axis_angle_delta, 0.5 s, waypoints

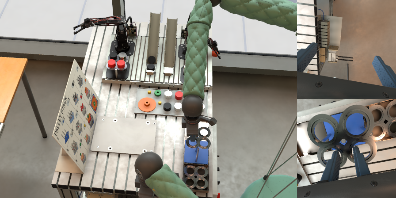R 586 95 119, -9 -1 -100, -12 99 0, 26. L 697 483 276, 0 0 -100, 0 100 0, 110. Base. Camera 566 1105 1601, 13 -61 -78, -98 -20 0

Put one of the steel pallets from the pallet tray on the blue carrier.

right position: -0.1 0.0 -6.8; gripper: 0.0
left position: 0.0 0.0 0.0
base: 0.0 0.0 0.0
